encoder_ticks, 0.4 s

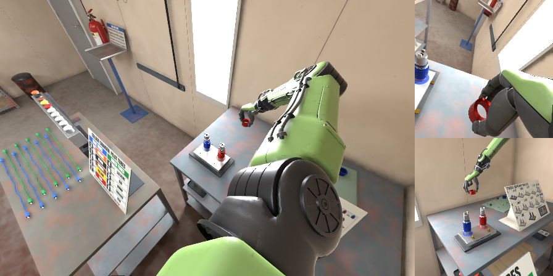R joints -59 93 61 17 111, 322 -694 1070, -5 2 -100, 93 -37 -5, 39, tips 15 18 124, 24 72 126, 6 72 126, -10 43 56. Torso joints 939. Base. Head -52 50. Camera 97 -61 1689, 39 -51 -77, -79 -61 0
1382,3104,2743,2237,3315,39,15,18,124,24,72,126,6,72,126,-10,43,56,939,0,0,2048,1455,2617

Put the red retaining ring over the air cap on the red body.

1397,3105,2809,2244,3214,24,15,28,123,23,68,125,6,66,124,-10,43,57,938,0,0,2048,1456,2617
